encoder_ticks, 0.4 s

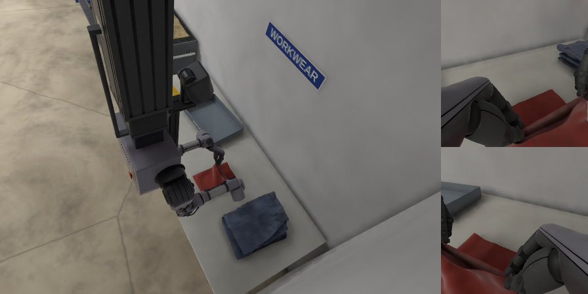R joints 6 -10 84 24 -63 -4, 482 -78 884, -18 51 -84, 98 16 -11, 0, tips 15 39 125, 21 52 126, 5 51 127, -11 47 122, -28 48 109. L joints 5 -9 86 25 -63 -4, 480 85 886, -17 -51 -84, -98 16 10, 0, tips 14 -41 125, 21 -51 126, 5 -49 126, -11 -47 122, -28 -48 109. Torso joints 626. Base. Camera -171 -625 2415, 39 44 -81, 87 -48 16
2113,1937,3009,2325,1331,2000,0,15,39,125,21,52,126,5,51,127,-11,47,122,-28,48,109,2107,1947,3023,2332,1327,2004,0,14,-41,125,21,-51,126,5,-49,126,-11,-47,122,-28,-48,109,626,0,0,2048

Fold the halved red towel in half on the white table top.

2114,1937,3007,2322,1334,2000,0,17,64,115,20,39,121,5,40,122,-11,47,122,-29,48,109,2109,1947,3018,2329,1332,2003,0,18,-66,115,20,-35,119,5,-41,122,-10,-47,122,-28,-49,109,626,0,0,2048
